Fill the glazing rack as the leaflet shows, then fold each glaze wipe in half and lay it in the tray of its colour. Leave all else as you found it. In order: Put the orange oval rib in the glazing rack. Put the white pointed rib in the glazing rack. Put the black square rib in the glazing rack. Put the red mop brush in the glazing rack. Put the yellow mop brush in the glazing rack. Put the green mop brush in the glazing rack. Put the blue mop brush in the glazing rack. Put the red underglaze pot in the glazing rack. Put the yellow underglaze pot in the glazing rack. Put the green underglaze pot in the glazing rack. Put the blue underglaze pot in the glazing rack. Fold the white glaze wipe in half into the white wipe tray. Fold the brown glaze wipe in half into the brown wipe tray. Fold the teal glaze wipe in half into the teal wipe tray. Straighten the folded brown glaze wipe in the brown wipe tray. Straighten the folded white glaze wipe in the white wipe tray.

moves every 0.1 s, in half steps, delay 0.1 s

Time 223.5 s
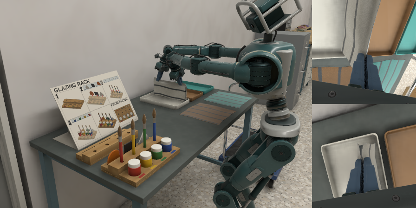C521 R504625696470595512559508580002e595574684 L540623669529587541552450569002e552573577

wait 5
R498504498 L500502498
R495508495502502500500 L497506494500500500500
R492512491 L494512491500498502500
R490514488504500497500 L492516487502498502500
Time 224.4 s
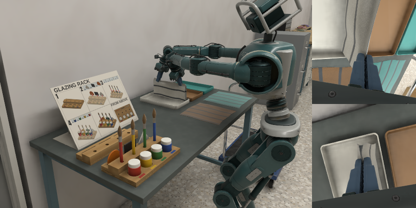C521 R503626695471595513560508580002e595574683 L540624668528587541552450570002e552573576

R487518486506500497500 L489520484502498502500
R485518484506500497500 L487520482
R485516482504500497500 L487518482
R485516482503500495500 L488518480500500500500
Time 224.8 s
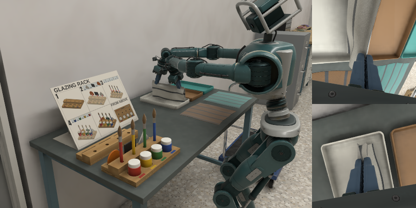C521 R500629692473595516560504580002e591575680 L537628665527587542551450570002e547575571

R485518482503500495500 L486518480
R485518482503500495500 L486518480
R487518484 L489518482
R489520484 L489518482
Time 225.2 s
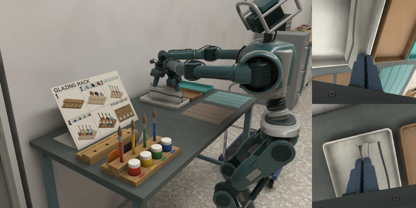C521 R497633688476596517560500580002e585577673 L534632661526587543551450570002e543578566

R487520484502500500500 L487520484
R487520484 L487520484
R487522484500500498500 L487520484
R487522484 L489520486
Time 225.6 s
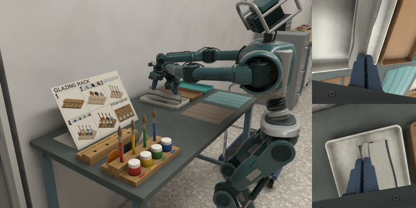C521 R495637685477596518560500580002e583578670 L531636658527587543551450570002e542580564

R487522484 L489522486
R489522486 L489522484
R490524488 L491522485
R490526488 L494524487
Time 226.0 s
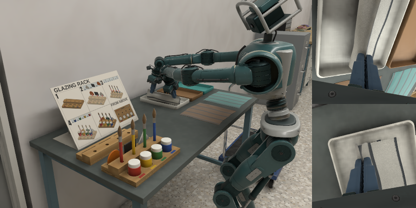C521 R493642681477596517560500580002e579581664 L529641654527587543551450570002e540583561

R490526490 L494524487
R490526491500500500500 L492524487
R491524493 L494522489
R490520491 L494520491
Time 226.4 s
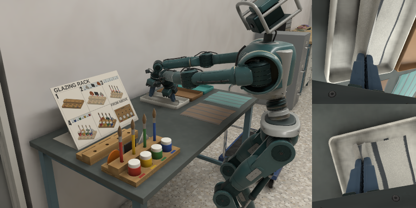C521 R491648679478596517560500580002e576583656 L527646652526587543551450570002e540586559

R493514493 L497514492
R495510495 L497510494
hold
hold
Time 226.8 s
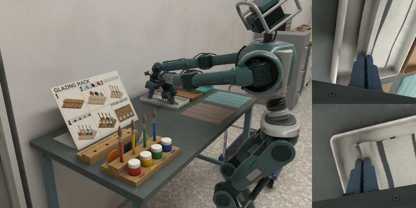C521 R490650678478596517560500580002e574584652 L527648651526587543551450570002e540587559

hold
R500500502
hold
hold
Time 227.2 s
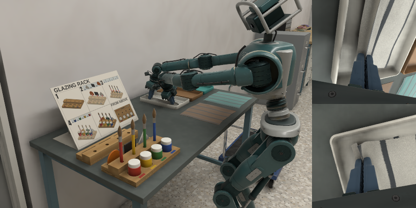C521 R490650678478596517560500580002e574584652 L527648651526587543551450570002e540587559

hold
R498498502500500500515 L500498500500500500514
R498500502500500500512 L500498500500500500512
Re501500504
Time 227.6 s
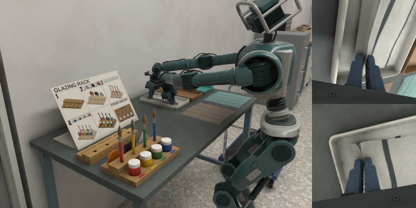C521 R490650678478596517560500580014e574584650 L527648651527587542551450570014e540587559

R500500500 L500500500e498496500
hold
hold
hold
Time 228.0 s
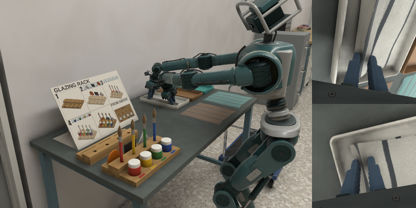C521 R490650678478596517560500580014e574584650 L527648651526587543551450570014e539587559

hold
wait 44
R497498496 L497498496
R497494492 L495494493
R494488487 L492488489
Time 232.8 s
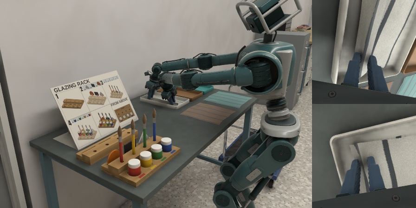C521 R489650677478596517560500580014e573584649 L526648650526587543551450570014e539586558

R491482485500500500505 L492484487500500500505
R489474484 L491476485
R489468484 L491468483500500502500
R492468489500500502500e507488531 L496468487501500504500
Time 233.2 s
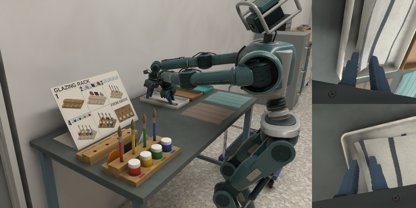C521 R488646674477596517560500580019e572582647 L525644647526587543551450570019e537585555

R500472490e522492567 L501472492499498504500
R507472495501500504504e527492573 L505474493499496506504e487472484
R509468490499500506500e527488562 L509470492499496508500
R510466490499500506503 L512466490500496510503
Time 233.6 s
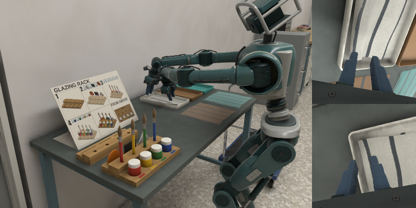C521 R488639673475595517560501580023e575580657 L525637646522588543552453571023e534580551

R515466491499500504500 L514468489498496511500
R513464494499500504500 L513466492500496510503
R511470492499500506500 L511472492500496510500
R509478492501500504504 L507478493499498508500
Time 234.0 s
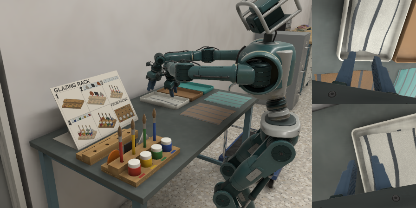C521 R490632671471594517560504580026e580577667 L528631643514589543554457573029e531574546

R505484495500500502500 L503484495499498506500
R504488497500500502500 L504488497
R502492500 L502492500
hold
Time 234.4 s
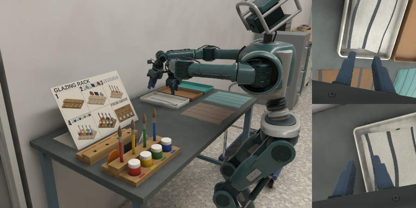C521 R492629670469594517560505580030e583575670 L529627643509590543554459574029e531570545

L500500500
hold
R501502496 L502500498
R508502486498500498500 L507502485498500500500
R517502471497500496504e503502506 L515504469494500503505e494482479
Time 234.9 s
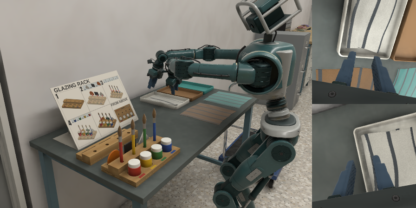C521 R492629669469594517560505580030e583575671 L529627642510590543554459573029e530569544

R528504451497500492500e505498507 L526504449490500504500e490474467
R537506433496500490500 L538504435488502502500e489472461
R544506426494500491500 L544508424486502502500
R548504423494500491500 L547508421486502502500
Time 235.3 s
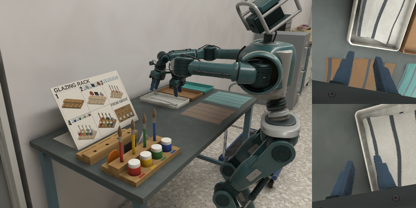C521 R498629658474595515560504580034e584574672 L535628631508593536556465576034e528564536

R550506423494500489500 L549510419484500503500
R549504421494498489500 L545508419484500503500e497474460
R547506421494498489500 L543506420484502503500e500474464
R547506421494500489505 L543506420484502503505e500478464
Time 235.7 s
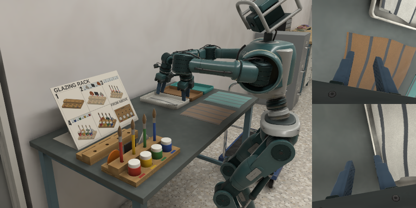C521 R507630644480597511560503580034e585575673 L544630616506596528556474578034e527560529

R545504419494500489500 L543506420486502502500e500480465
R545506419494500489500 L545506417486502502503
R545506421494500489500 L547508417484502503500
R543506422494500489500 L547508419484502503500
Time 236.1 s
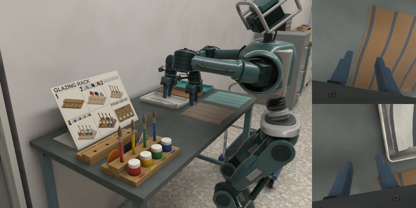C521 R518632625488599507560502580039e582577669 L554631597504598517558484580037e528555519

R544504424494500491500 L547506421484500503500
R545504421494498491500 L545506419484500503500e505482479
R546506423494498489500 L543504422484502503500
R541506430494500491500 L538502428486502502503
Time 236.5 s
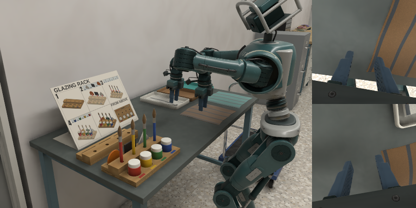C521 R526632611494600503560501580039e580579665 L563633582502600508559493581037e528553515

R529504446497500492500 L530502448490500502500
R520502462497500494500 L521502466492500501500
R509502482e495496493 L511502484
hold
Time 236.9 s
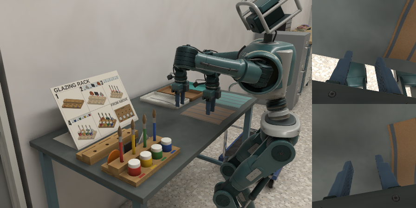C521 R533633599500600501560500580039e577581659 L569633571500600500559500581040e529552513

L500500500
hold
hold
R500500500
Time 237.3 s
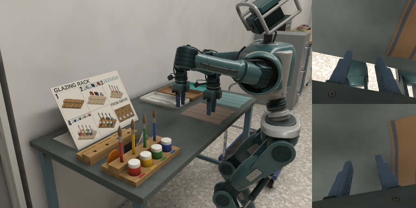C521 R533633598500600500560500580039e577580659 L570633570500600499559500581040e529552513

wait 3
B499497500
B498491500
L500500500 B497485500
B496479500
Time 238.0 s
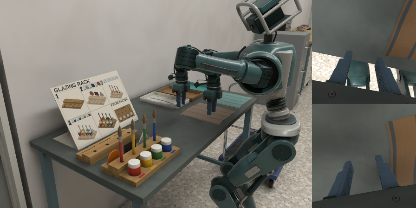C521 R534633600500600500560500580039e578580661 L571633572500600500559500581040e530552514

B495474500
B494470500
B494467500
B493464500
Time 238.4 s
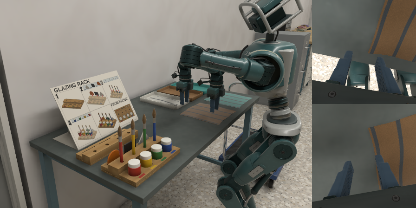C521 R541633611500600500560500580039e585580672 L578633583500600500559500581040e537552526

B493463500
B493463500
B493464500
B493465500
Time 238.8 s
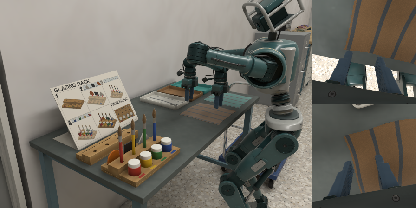C521 R549633623500600500560500580039e591580682 L585633595500600500559500581040e543552536

B494469500
B495472500
B496477500
B497482500
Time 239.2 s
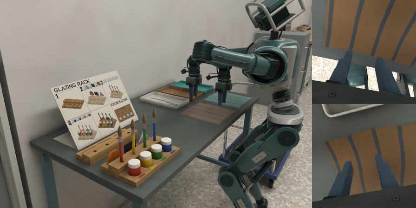C521 R556633635500600500560500580039e600580696 L593633607500600499559501581040e552552550

B498488500
hold
hold
hold
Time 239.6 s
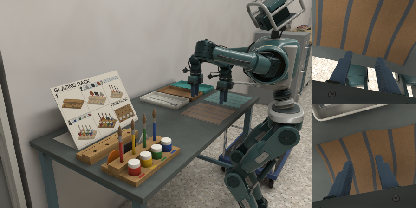C521 R558633638500600500560500580039e602580699 L594633610500600499559501581040e554552552

hold
hold
R502508502 L500508502
R502518502 L500516502
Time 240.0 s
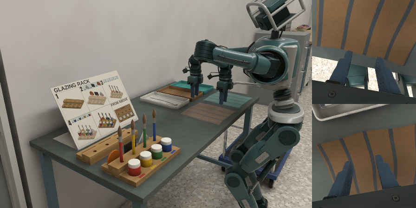C521 R558634637500600500560500580039e601580699 L594633609500600500559500581040e554552552

R503532506 L501530504
R503540508 L501538506
R505546505 L501544508
R505550503 L499546506
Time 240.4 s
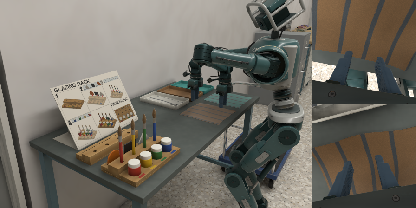C521 R559642639500600500560500580039e603584700 L595641611500600499559500581040e552557556

R501548504 L499546504
R500546502 L498542502
R500536500 L498534500
R500524500 L498524500
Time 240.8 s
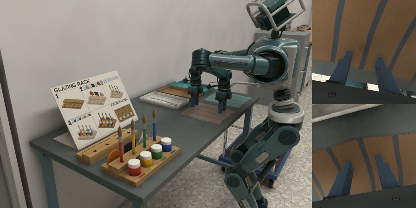C521 R559650639500600500560500580039e603588699 L594649611500600499559500581040e552562558

R500510500 L500512500
L500504500
hold
R500500500
R500502500
R500508500 L500506500
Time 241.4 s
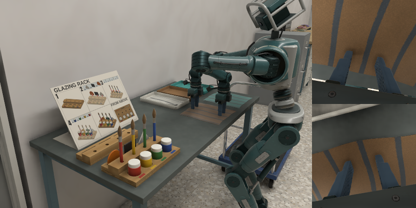C521 R559652639500600500560500580039e604590699 L594652611500600499559500581040e551565558

R500514500 L500512500
R500514500 L500512500
R500510500 L500508500
R500508500 L500506500
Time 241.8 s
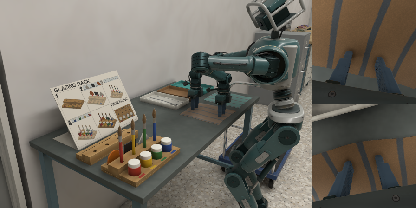C521 R559655639500600500560500580039e604591699 L594653611500600499559500581040e551566559

L500506500
L500506500
R500506500500500500500
hold
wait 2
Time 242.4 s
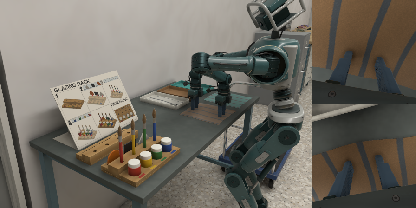C521 R559655639500600501560500580039e604591699 L594654611500600500559500581040e551566559

L500504500
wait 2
R500506500500500500496 L500504500500502500494
hold
L500506498500500500500
hold
R500504500500500500494 L500504498500500500496
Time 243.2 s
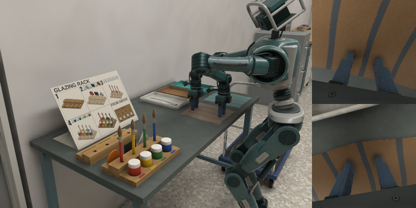C521 R559655639499600501560500580036e604591699 L594654611500600500560500580035e551567559

R500506500
hold
hold
R500506500500500498496 L500506500500500498495
hold
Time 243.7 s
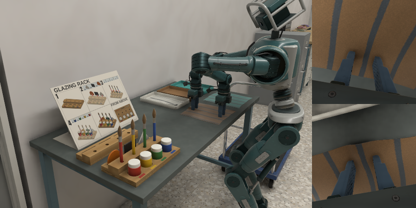C521 R559655639499600501560500580029e604591698 L594654611500600500560500580029e551566559

R500506500500500500500
hold
R500506500500500500495 L498504500500500500494
hold
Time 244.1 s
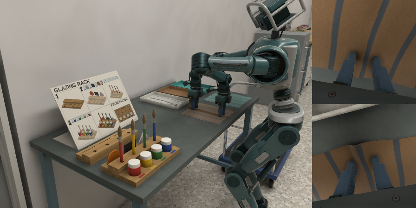C521 R559655639499600501560500580028e604591699 L594654611500600500560500580028e551566559

hold
hold
R500506500500500500495 L500506500500500500496
hold
L500504500
